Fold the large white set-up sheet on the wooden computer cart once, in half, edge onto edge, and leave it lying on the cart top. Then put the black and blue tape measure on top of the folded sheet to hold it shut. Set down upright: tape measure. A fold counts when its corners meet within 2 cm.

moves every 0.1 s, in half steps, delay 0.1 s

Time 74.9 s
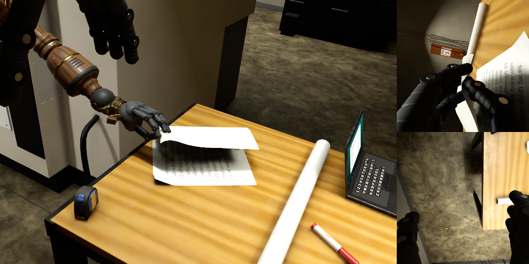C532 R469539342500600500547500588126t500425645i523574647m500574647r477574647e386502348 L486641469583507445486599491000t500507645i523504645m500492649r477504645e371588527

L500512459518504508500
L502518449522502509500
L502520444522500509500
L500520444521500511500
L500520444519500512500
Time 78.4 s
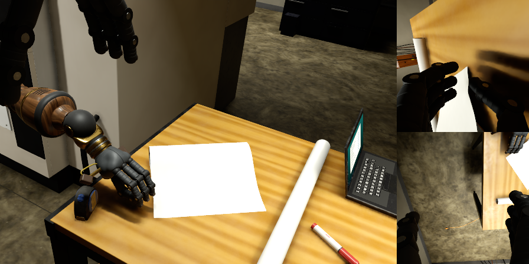C532 R469539342500600500547500588126t500425645i523574647m500574647r477574647e386502348 L478657418569560460452580536016t500518645i523484647m500484647r477484647e364619485

hold
hold
L491488501t500508500i500491500m500492500r500491500
L481476499t500517500i500483500m500483500r500483500
L476462496500502504500t500524500i500479500m500478500r500478500
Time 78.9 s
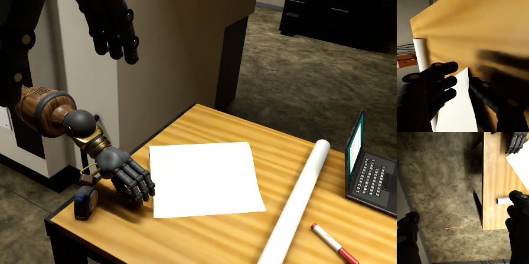C532 R469539342500600500547500588126t500425645i523574647m500574647r477574647e386502348 L477655417569560460452580536023t500521645i523480647m500480647r477480647e363619485

L474452494501500507500t500527500i500475500m500474500r500475500
L480446496502498510500t500529500i500472500m500472500r500472500
L487446499503494512500t500527500i500475500m500472500r500472500
L502452505505492515500t500527500i500471499m500476500r500475500
L516464509504490517500t500518500i500480499
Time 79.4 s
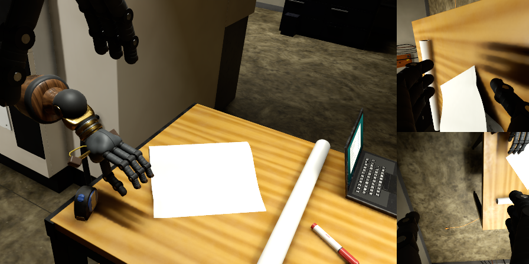C532 R469539342500600500547500588126t500425645i523574647m500574647r477574647e386502348 L472642417565566463444575536101t500558646i523442648m500440648r477440648e366618487

L524472510504488517500m500490499r500490499
L528478512504488517500t500507499m500495499
L531484513505488515500
L533486514505486515500t500503499
L534488517502486516500
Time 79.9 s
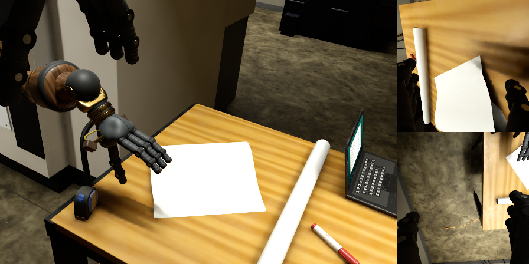C532 R470539342500600500547500588126t500425645i523574647m500574647r477574647e386502348 L479636420558577473430564532126t500575645i523426647m500427647r477426647e381617484

L535488519502488516500
L535492521505488515500
L535494521505488515500
L534494523504488517500
L534494523502488516500
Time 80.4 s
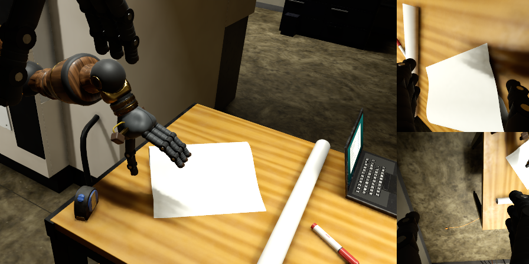C532 R470539342500600500547500588126t500425645i523574647m500574647r477574647e386502348 L489634426548586481418551524126t500575645i523426647m500426647r477426647e395612481

L535496526503488514500
L534496527505488515500
L533498529504488517500
L533500529502488516500
L533500529503486514500
